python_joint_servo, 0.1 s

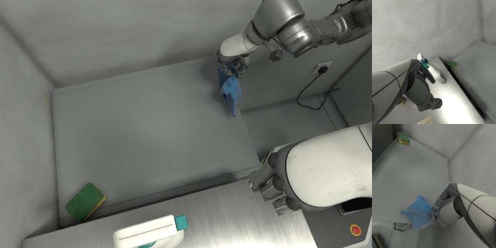R joints -8 25 -8 134 9 -102 40, 408 -356 865, -21 8 -97, 90 -37 -23, 0, tips 17 43 133, 18 59 134, 7 49 68, -11 47 60. L joints 87 42 -73 136 59 -100 109, 519 3 1152, -1 0 -100, -100 1 1, 28, tips 13 -20 134, 17 -82 136, 7 -47 80, -11 -44 71. Torso joints 798. Camera 666 41 1504, -11 -40 -91, -97 26 1
right.servo_j([-0.135, 0.430, -0.146, 2.336, 0.158, -1.777, 0.693])
right.gripper.move(0.000)
right.move_thumb(0.017, 0.043, 0.133)
right.move_index(0.018, 0.059, 0.134)
right.move_middle(0.007, 0.049, 0.068)
right.move_ring(-0.011, 0.047, 0.060)
left.servo_j([1.525, 0.726, -1.272, 2.374, 1.031, -1.746, 1.906])
left.gripper.move(0.028)
left.move_thumb(0.013, -0.020, 0.134)
left.move_index(0.017, -0.082, 0.136)
left.move_middle(0.007, -0.047, 0.080)
left.move_ring(-0.011, -0.044, 0.071)
torso.move(0.798)

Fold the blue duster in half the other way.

right.servo_j([-0.170, 0.486, -0.107, 2.365, 0.302, -1.784, 0.589])
right.move_thumb(0.020, 0.070, 0.121)
right.move_index(0.023, 0.034, 0.121)
right.move_middle(0.007, 0.048, 0.067)
left.gripper.move(0.029)
left.move_index(0.016, -0.082, 0.136)
left.move_ring(-0.011, -0.044, 0.072)
